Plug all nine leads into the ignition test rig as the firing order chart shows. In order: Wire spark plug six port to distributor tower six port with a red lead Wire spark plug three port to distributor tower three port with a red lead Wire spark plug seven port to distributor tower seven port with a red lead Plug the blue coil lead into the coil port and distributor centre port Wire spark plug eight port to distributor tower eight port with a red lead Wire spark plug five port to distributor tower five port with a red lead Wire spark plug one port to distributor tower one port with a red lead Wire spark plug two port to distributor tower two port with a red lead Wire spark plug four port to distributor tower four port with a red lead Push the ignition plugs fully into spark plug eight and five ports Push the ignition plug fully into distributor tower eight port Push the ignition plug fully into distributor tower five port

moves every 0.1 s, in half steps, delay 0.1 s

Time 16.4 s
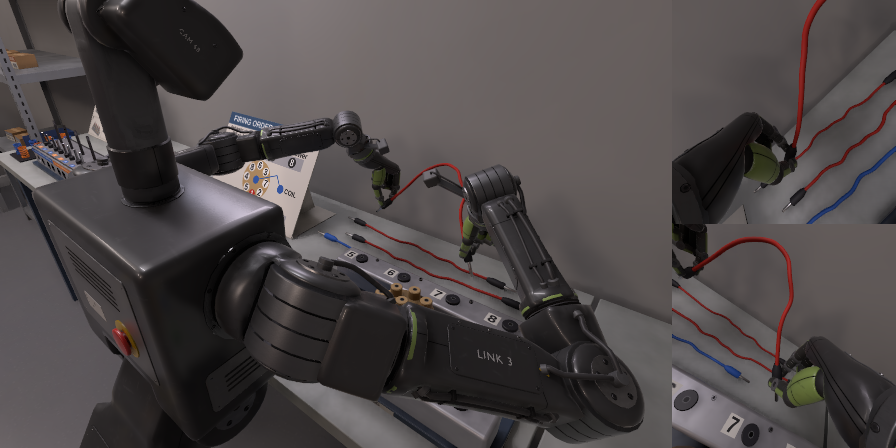C531 R561614415487598511560499580000t526537623i516559625m506545563r490543556l478542551e563598320 L527617478504599487418496443003t519466624i518440625m506455563r490457556l478459551e428580467

R453478463519496533500t493537479 L508484418471512481500t501480492
R455480464519496533500e491492431 L509482413471512481500
R455480468520498532500t492537479i509458472 L505482411470512479500t500480492
R455480473522498531500 L502484410470512479500
R456484475520496532500t491534482i509459474 L501488408470512479500t500481493
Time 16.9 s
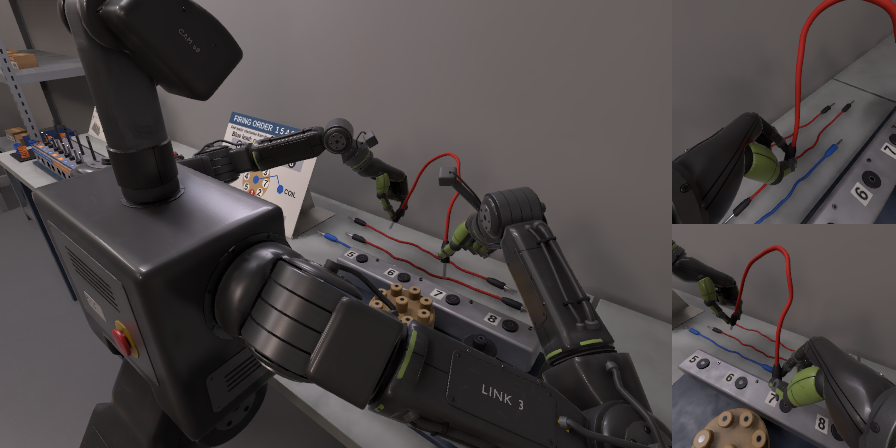C531 R548609406458586528558501582000t524537623i516560625m506545563r490543556l478542551e560596301 L530613454519589459411497454003t519466624i517440625m506455563r490457556l478459551e424588467

R460486477520494532500t492530485i508461477m500500499r499500499 L500492406470512479500t500481493
R463492480520496531500t494525488i507463480 L499498407471512481500e494540487
R469498482518498527500t499519493i506471487l500500499 L497504412474510484500t500481493e495540485
R475510486515498522500t506517494i503478490 L495512431480508487500
R481520489510498515500t514520494i503483493 L497520453487504491500
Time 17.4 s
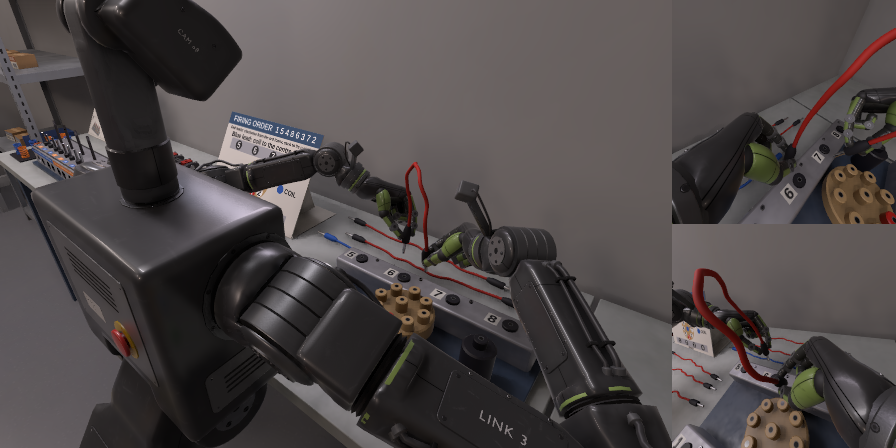C531 R537605400435564541555502584001t504534623i517555624m506545562r489543556l478542551e555593285 L531611427528570434407503464003t517466624i517440625m506455563r490457556l478459551e422600464

R488522495t515522493i501485493l501500500 L497522475491502495500
R496516500t512519494 L496518491496502497500
R497508499500500500500
R497502499
Rt508520493i504481492l500500501 L496498500
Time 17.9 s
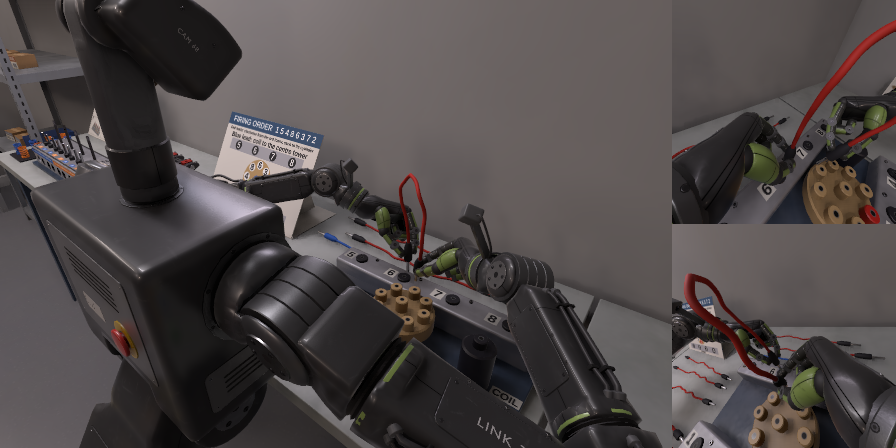C531 R535610399430557543554502584002t508534624i516557625m506545562r489543555l478542550e552593282 L531616420529564429406505466003t516466624i517440625m506455563r490457556l478459551e421606461

hold
Rt504520493
hold
R496496502t510518494i495484493 L496498502
hold
